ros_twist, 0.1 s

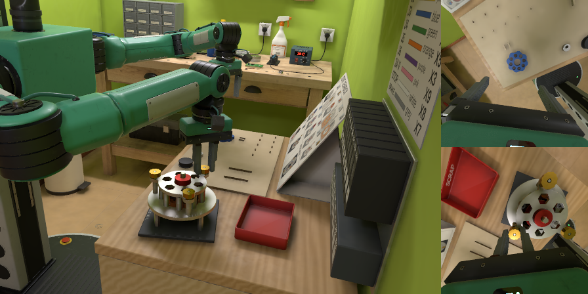R 591 -146 115, 0 0 -100, -78 -62 0, 25. L 534 321 158, 0 0 -100, -64 -77 0, 110. Camera 766 -878 503, -17 90 -41, 98 21 6

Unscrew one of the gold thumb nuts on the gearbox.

right_twist: {linear: {x: 0.000, y: 0.000, z: 0.000}, angular: {x: 0.00, y: 0.00, z: 0.55}}
right_gripper: {position: 0.020}
left_twist: {linear: {x: 0.000, y: 0.000, z: 0.000}, angular: {x: 0.00, y: 0.00, z: 0.00}}
left_gripper: {position: 0.110}
